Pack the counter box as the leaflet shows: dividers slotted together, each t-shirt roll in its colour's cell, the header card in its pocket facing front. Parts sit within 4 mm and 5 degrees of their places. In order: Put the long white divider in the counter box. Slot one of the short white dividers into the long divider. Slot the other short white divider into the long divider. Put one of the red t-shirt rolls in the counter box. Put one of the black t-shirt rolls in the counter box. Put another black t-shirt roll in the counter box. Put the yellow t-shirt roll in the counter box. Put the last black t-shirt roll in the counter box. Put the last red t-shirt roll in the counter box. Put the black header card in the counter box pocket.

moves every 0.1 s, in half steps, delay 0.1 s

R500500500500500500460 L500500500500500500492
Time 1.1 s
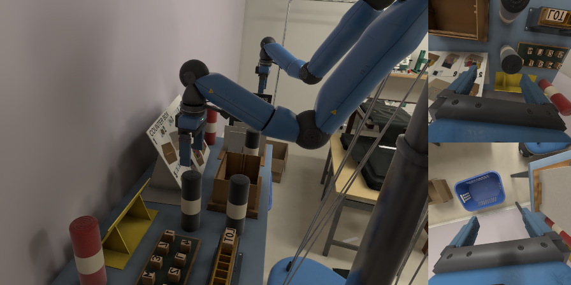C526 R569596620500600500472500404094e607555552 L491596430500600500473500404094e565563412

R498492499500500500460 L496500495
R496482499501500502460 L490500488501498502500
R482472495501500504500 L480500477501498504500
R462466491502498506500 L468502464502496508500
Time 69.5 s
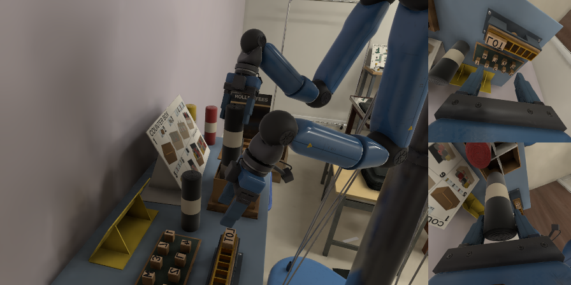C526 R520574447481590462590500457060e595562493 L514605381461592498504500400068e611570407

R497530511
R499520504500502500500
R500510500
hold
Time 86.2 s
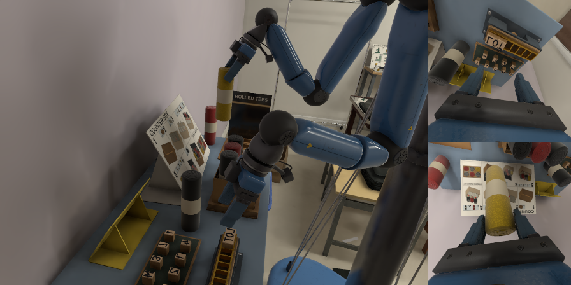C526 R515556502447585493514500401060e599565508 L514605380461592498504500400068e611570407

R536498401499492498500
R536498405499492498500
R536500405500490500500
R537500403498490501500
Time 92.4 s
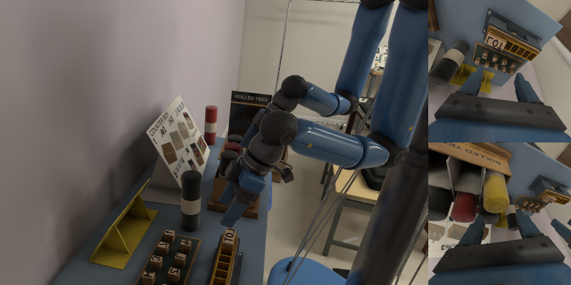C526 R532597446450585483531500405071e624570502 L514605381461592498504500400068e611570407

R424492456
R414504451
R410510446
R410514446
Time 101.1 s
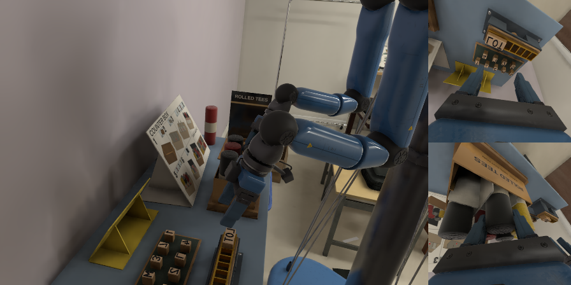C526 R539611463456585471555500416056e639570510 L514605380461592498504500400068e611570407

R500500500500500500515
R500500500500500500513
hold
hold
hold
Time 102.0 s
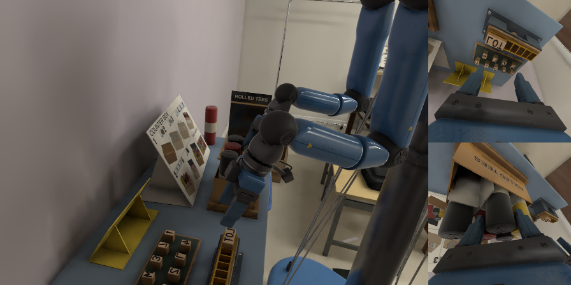C526 R539610463456585471555500416069e638570510 L514605380461592498504500400068e611570407

R501458502
R497446505500500500517
R494446514500504500500
R487452533500508500500
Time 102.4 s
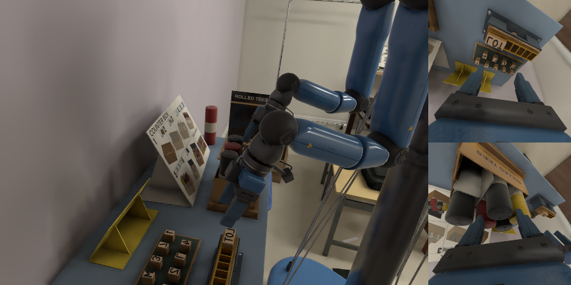C526 R539601464456585471554500416069e637570510 L514605380461592498504500400068e611570407

R478464559500510500500
R473478582500514500500
R469492595500518500500
R467498604500520500500
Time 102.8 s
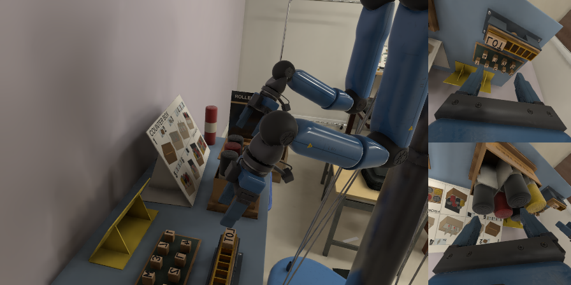C526 R534594479453585475546499411086e636571508 L514605380461592498504500400068e611570407

R466502607502522499500
R463504605502524501500
R463506604502524501500
R463504605500526500500
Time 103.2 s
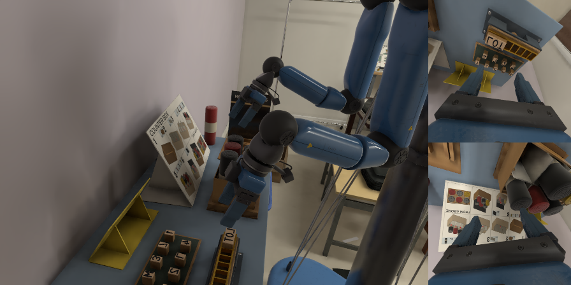C526 R526594502450585483531500405086e632571507 L514605380461592498504500400068e611570407

R465504605500526500500
R467504602502526499500
R466504600502526499500
R464504601502526499500
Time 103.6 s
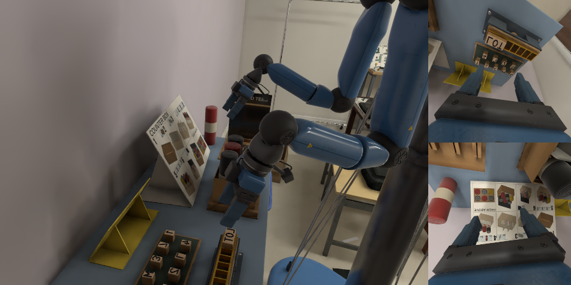C526 R519595524448585493513499401086e624570509 L514605380461592498504500400068e611570407

R463504604502524499500
R465504603502524501500
R467502602501522502500
R467502598500520500500
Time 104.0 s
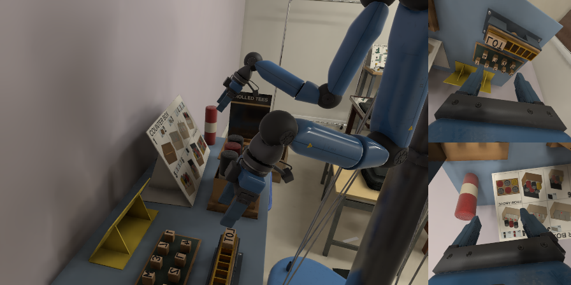C526 R511596547447585503495500400086e614569514 L514605380461592498504500400068e611570407

R471504590500518500500
R475508577502514499500
R478514559502510499500
R484516543500508500500
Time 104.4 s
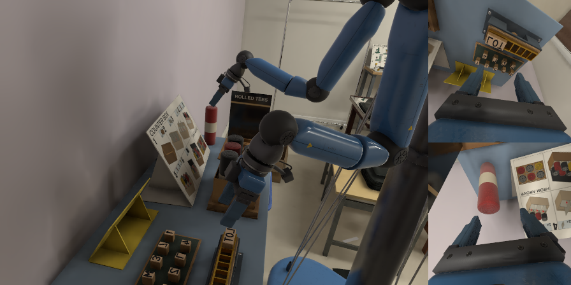C526 R505598565448585509483500401086e605565522 L514605381461592498504500400068e611570407

R491514526
R496510514502502501500
R499506504
R500502500500502500500
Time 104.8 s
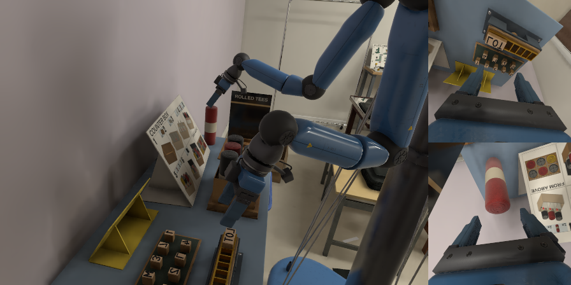C526 R503601571448585511480500402086e601564525 L514605381461592498504500400068e611570407

hold
hold
R500506500
R500516500
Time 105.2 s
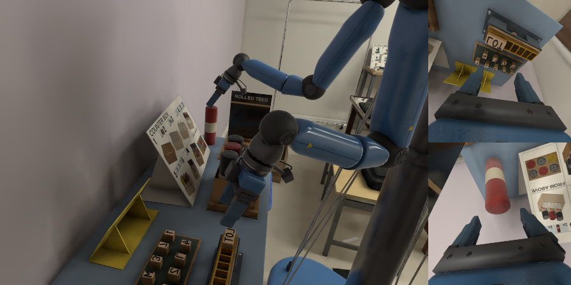C526 R503601571448585511479500402086e601564525 L514605380461592498504500400068e611570407

R500530500
R500540500
R502544499
R502540499
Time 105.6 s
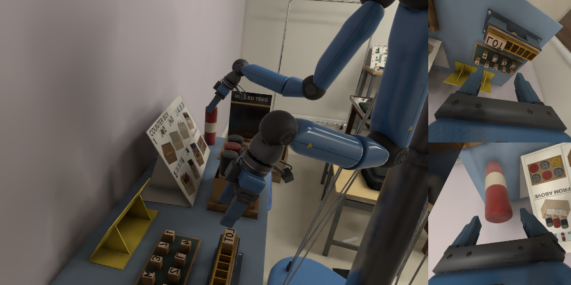C526 R503608571448585511479500402086e602564524 L514605380461592498504500400068e611570407

R500528500
R500516500500500500460
R500508500
R500504500
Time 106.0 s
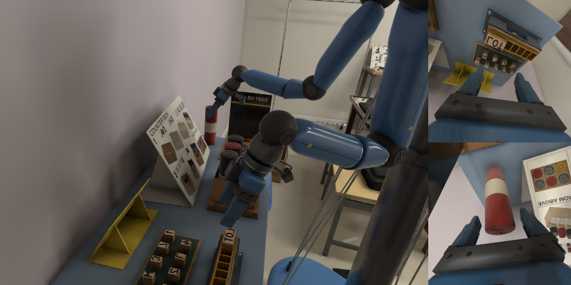C526 R503614571449585511479500402086e602564524 L514605380461592498504500400068e611570407

hold
hold
hold
hold
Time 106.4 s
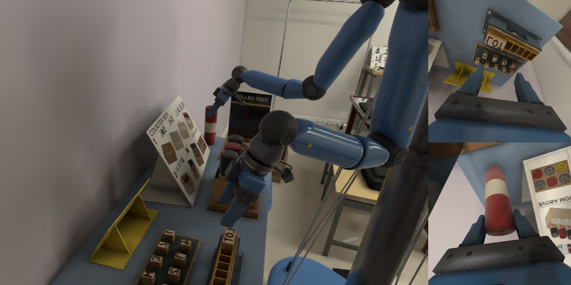C526 R503614571448585511479500402059e602564524 L514605380461592498504500400068e611570407

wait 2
R500490500
R502478501
R503462497501496502500
R511452488501494502500
R528446468500492500500
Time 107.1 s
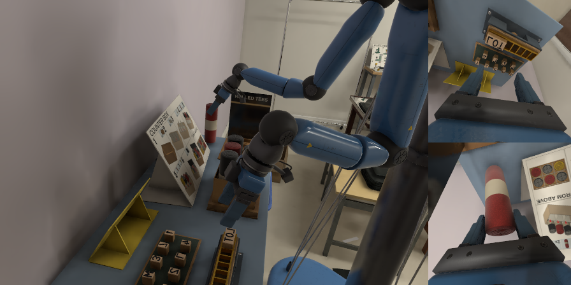C526 R503610571448585510481500402059e603564524 L514605381461592498504500400068e611570407

R543446449500488500500
R554452437500484500500
R561458433500482500500
R567464431500480500500
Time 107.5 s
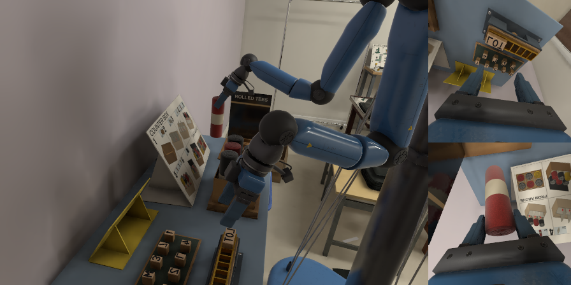C526 R512599561447585506489500401059e610567519 L514605381461592498504500400068e611570407

R568470429500478500500
R567474427500478500500
R567474425500478500500
R567470425500476500500
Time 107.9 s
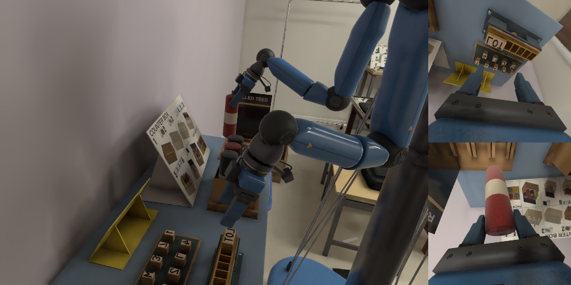C526 R526592546447585498504500400059e624570511 L514605381461592498504500400068e611570407

R566468423498476501500
R564470422498476501500
R556472418500476500500
R544472413499476498500
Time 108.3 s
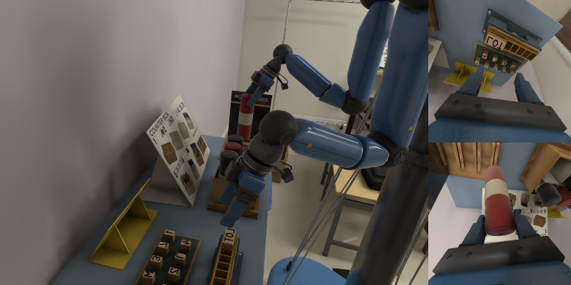C526 R541585529448585489522500402059e636570505 L514605380461592498504500400068e611570407

R532470408499476498500
R517470405498478501500
R502472403498478501500
R489474403498480501500
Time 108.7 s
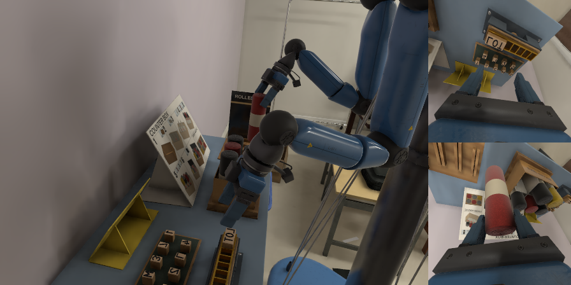C526 R548579509451585481538501407059e644570504 L514605380461592498504500400068e611570407

R481476403498482501500
R479482412500484500500
R481492424500486500500
R484504440498490501500
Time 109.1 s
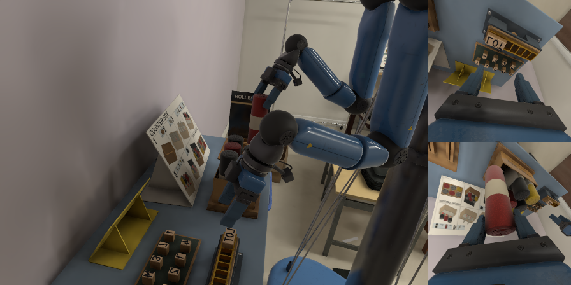C526 R545574489454585474550501413059e637570508 L514605381461592498504500400068e611570407

R487512458498494501500
R492516475498496501500
R496514489
R499510498500498500500
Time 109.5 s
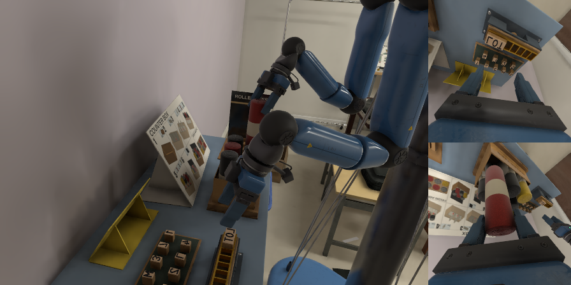C526 R542576479455585471554500416059e634571508 L514605380461592498504500400068e611570407

hold
hold
hold
R502500499
R504502499
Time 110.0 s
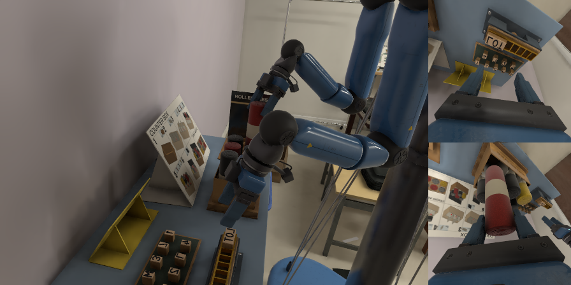C526 R542578479456585471555500417059e635571508 L514605380461592498504500400068e611570407

R504508499
R502514501
R501520502
R500526500
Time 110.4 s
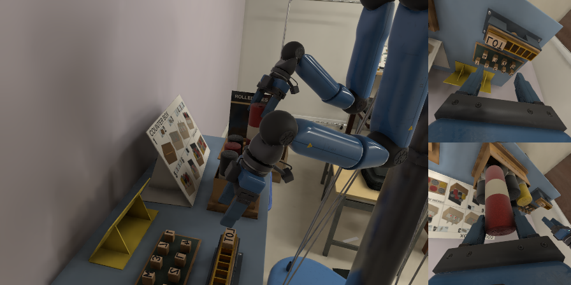C526 R542580479456585471555500417059e636570508 L514605380461592498504500400068e611570407

R500536500
R502546501
R502558501
R501564502
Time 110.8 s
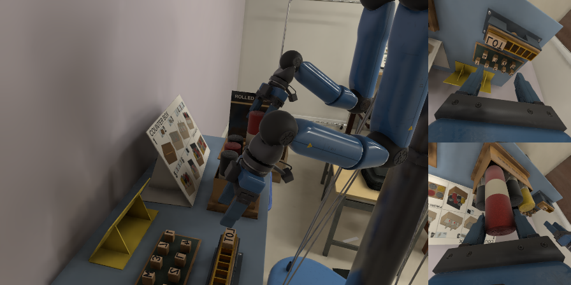C526 R542588479456585471555500417059e641570509 L514605380461592498504500400068e611570407

R503566503
R505564503
R502554501
R500542500
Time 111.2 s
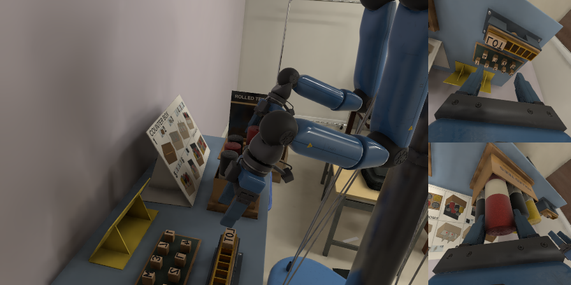C526 R543603480456585471555500417059e646569510 L514605380461592498504500400068e611570407

R499532498
R499522498
R500514500
R500508500
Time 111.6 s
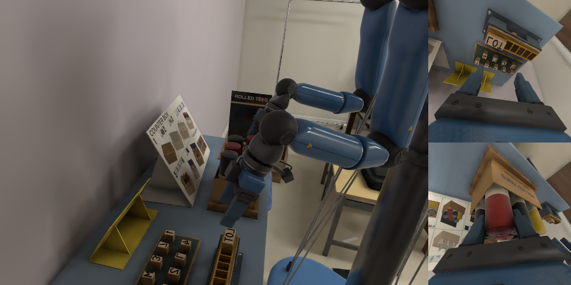C526 R542610479456585471555500417059e647569510 L514605380461592498504500400068e611570407

R500504500
R502504499
hold
hold
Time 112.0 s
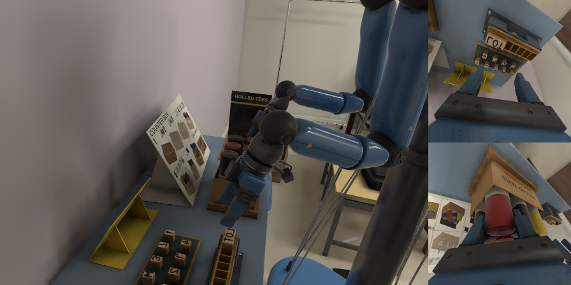C526 R542612479456585471555500416059e647569510 L514605380461592498504500400068e611570407

hold
R500502500499500498514
R500502500499500498509
hold
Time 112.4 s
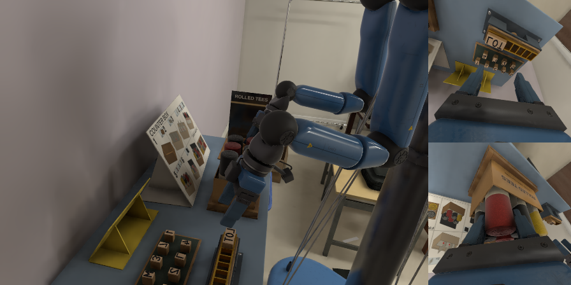C526 R542612479456585471555500416059e647569510 L514605380461592498504500400068e611570407

hold
hold
hold
R500492500
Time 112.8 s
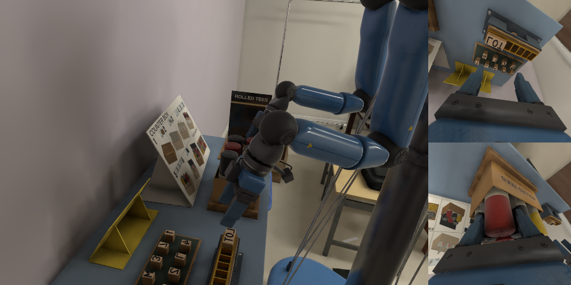C526 R542612479456585471555500417068e647569510 L514605380461592498504500400068e611570407

R500484500
R499470498
R499454498
R500440506500502500468
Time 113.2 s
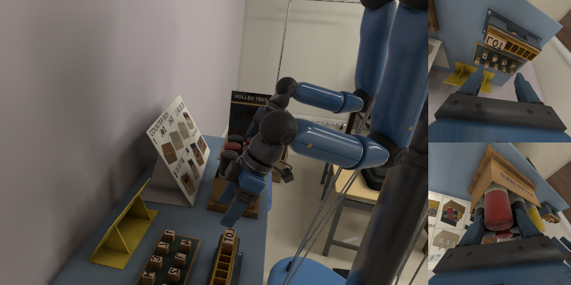C526 R542607479456585471555500416068e647569510 L514605380461592498504500400068e611570407

R501436518501504502500
R502442539501510502500
R503452564499514502500
R503460583499518502500
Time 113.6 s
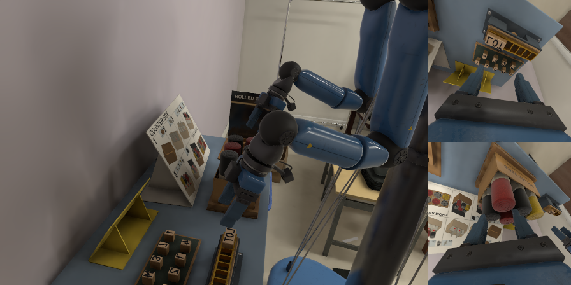C526 R543594485453584473550500414048e646569509 L514605380461592498504500400068e611570407

R503470597499522502500
R503476604499524502500
R503480606499526504500
R502482608499526504500
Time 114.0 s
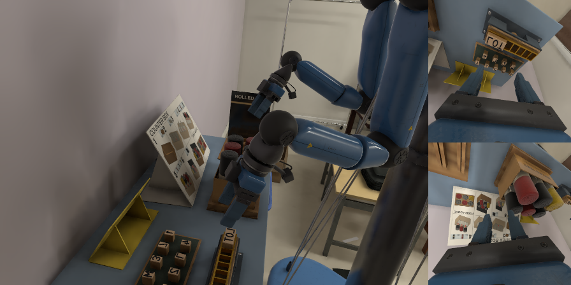C526 R543588507448583480536500407036e647569505 L514605380461592498504500400068e611570407

R502482608499528504500
R503480610501530504500
R503480612502528506500
R503480612502528506500
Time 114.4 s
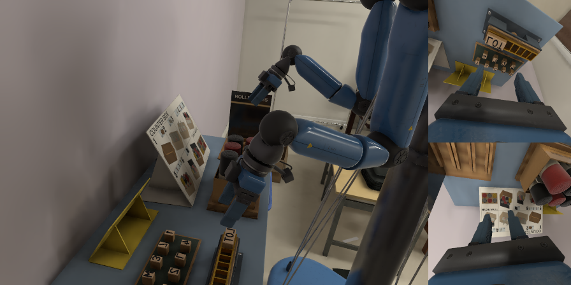C526 R544583531442581490516500401036e643570501 L514605380461592498504500400068e611570407

R506480609501528504500
R508480608501528504500
R506480607501526504500
R506484601501522504500
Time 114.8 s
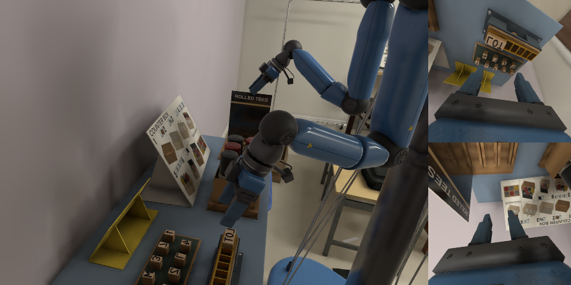C526 R546579554438578503496500400036e635570504 L514605380461592498504500400068e611570407

R507492592501518502500
R505502578501516502500
R504514560501512502500
R502520539502508501500
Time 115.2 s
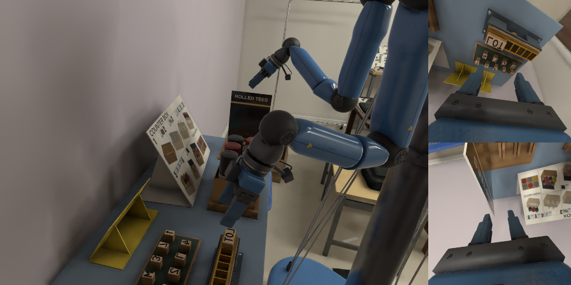C526 R547578573437577510483499401036e628570511 L514605381461592498504500400068e611570407

R500518521
R500514506500504500500
R501506502500502500500
hold
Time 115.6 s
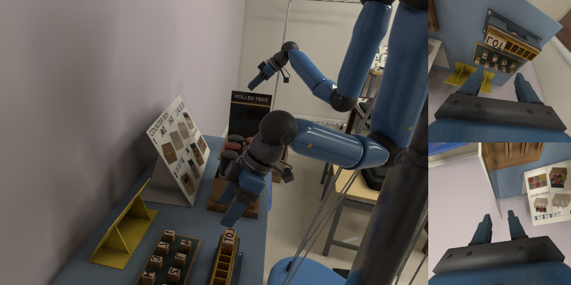C526 R547582577437577513480500402036e628570512 L514605380461592498504500400068e611570407

hold
hold
R500508500
R498520501
R498538501
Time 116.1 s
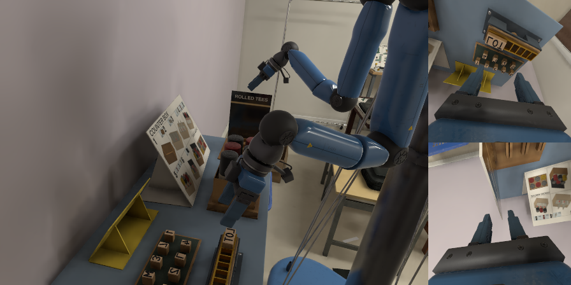C526 R547582577437577513480500402036e628570511 L514605381461592498504500400068e611570407

R501550502
R502554501
R502548501
R500534500
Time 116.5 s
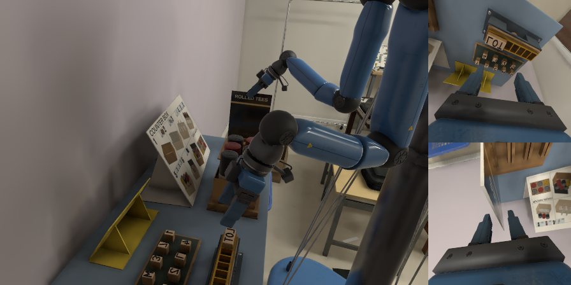C526 R547593577437577513480500402036e630571509 L514605380461592498504500400068e611570407

R500522500500500500464
R500512500
R500504500
hold
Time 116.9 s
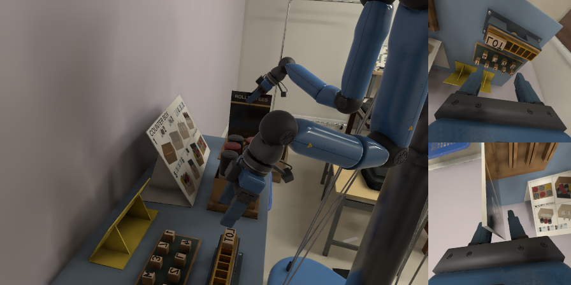C526 R547598578437577513480500402032e631571508 L514605380461592498504500400068e611570407

hold
hold
hold
hold
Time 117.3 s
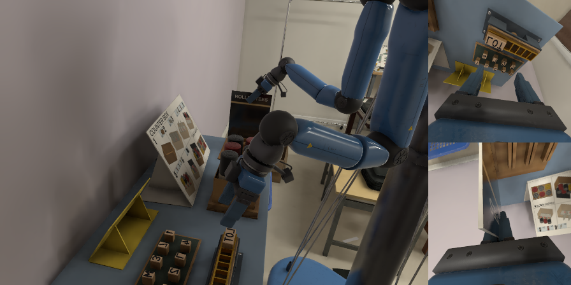C526 R547598577437577512480499402006e631571508 L514605380461592498504500400068e611570407

hold
R501490502
R502476499
R500458500
R498446499
